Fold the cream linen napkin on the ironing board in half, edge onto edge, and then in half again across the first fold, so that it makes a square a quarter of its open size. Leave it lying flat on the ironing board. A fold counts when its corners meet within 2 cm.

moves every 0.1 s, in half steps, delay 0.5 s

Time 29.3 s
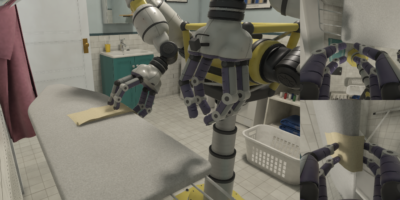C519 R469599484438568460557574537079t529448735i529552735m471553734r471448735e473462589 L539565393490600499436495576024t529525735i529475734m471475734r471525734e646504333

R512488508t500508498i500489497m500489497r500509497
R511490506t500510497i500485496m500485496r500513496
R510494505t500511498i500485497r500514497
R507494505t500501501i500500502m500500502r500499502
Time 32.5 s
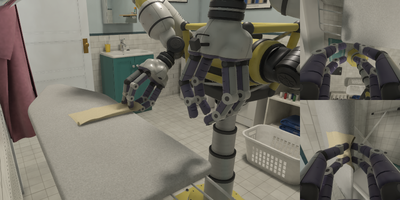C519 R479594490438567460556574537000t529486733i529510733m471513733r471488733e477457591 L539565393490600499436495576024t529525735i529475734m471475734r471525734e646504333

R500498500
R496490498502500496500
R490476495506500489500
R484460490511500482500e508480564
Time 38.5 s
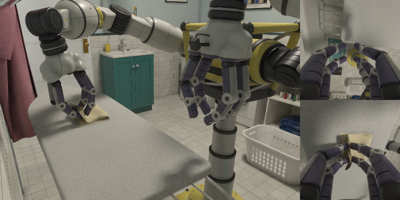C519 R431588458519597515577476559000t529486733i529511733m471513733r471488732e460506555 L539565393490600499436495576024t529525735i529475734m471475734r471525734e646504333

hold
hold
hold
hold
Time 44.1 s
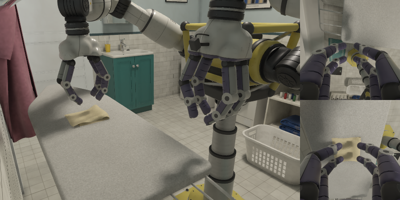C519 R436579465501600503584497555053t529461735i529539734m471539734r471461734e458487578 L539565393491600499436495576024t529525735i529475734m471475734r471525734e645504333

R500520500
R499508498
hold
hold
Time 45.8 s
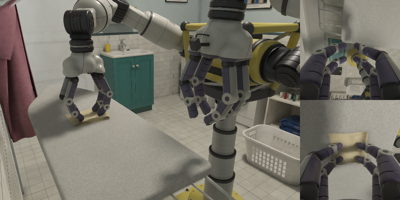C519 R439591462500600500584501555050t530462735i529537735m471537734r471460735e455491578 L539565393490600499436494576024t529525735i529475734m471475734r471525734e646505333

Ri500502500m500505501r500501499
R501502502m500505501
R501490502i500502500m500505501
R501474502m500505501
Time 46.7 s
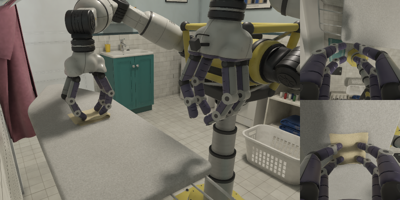C519 R440590463500600500584500555053t529461735i529540735m471540735r471462734e456490579 L539565393490600499436495576024t529525735i529475734m471475734r471525734e646505333

R498454568m500499500e504470563
R496466575
R496472578
R494478579
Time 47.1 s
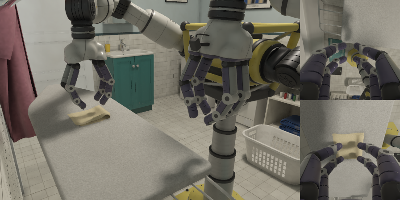C519 R440578466500600500584500555053t529461735i529539735m471541735r471461735e457485583 L539565393490600499436494576024t529525735i529475734m471475734r471525734e646505333

R493480577
R491484579
R491488579
R491492579e504496566
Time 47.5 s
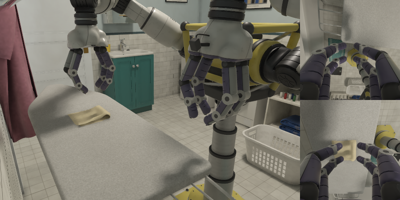C519 R440567482499600499584501555053t529461735i529539735m471539735r471461734e458478602 L539565393490600499436494576024t529525735i529475734m471475734r471525734e646505333

R493494572
R493496556
R494500536
R497502518
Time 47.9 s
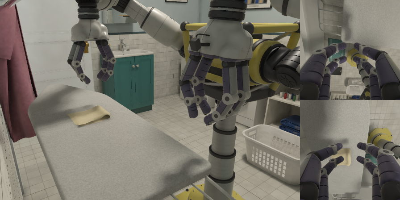C519 R438563499499600499584501555053t529461735i529539735m471539735r471461734e457478619 L539565393490600499436494576024t529525735i529475734m471475734r471525734e646505333

hold
hold
hold
hold
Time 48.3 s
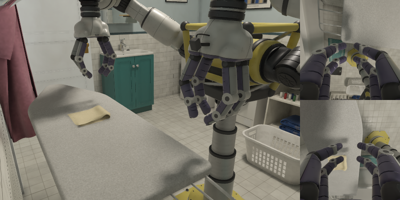C519 R437562513500600499584501555053t529461735i529539735m471539735r471461734e458478631 L539565393490600499436494576024t529525735i529475734m471475734r471525734e646505333

hold
hold
hold
hold
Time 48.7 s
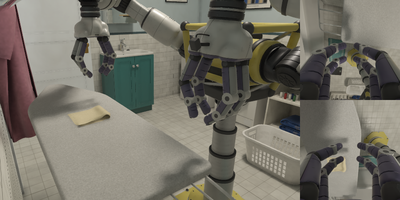C519 R436562514500600500584500555053t529461735i529539735m471539735r471461734e458478630 L539565393490600499436494576024t529525735i529475734m471475734r471525734e646504333

hold
hold
hold
hold
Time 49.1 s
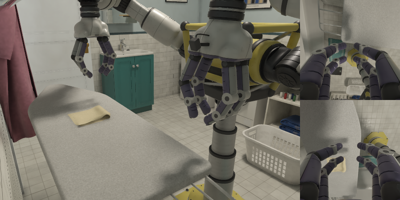C519 R436562514500600500584500555053t529461735i529539735m471539735r471461734e458478630 L539565393490600499436495576024t529525735i529475734m471475734r471525734e646504333

hold
hold
hold
hold
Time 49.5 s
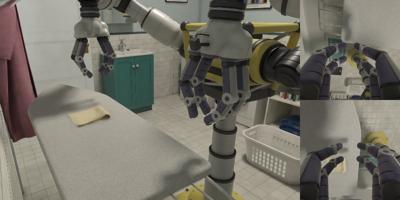C519 R436562514500600500584500555053t529461735i529539735m471539735r471461734e458478630 L539565393490600499436495576024t529525735i529475734m471475734r471525734e646504333

done
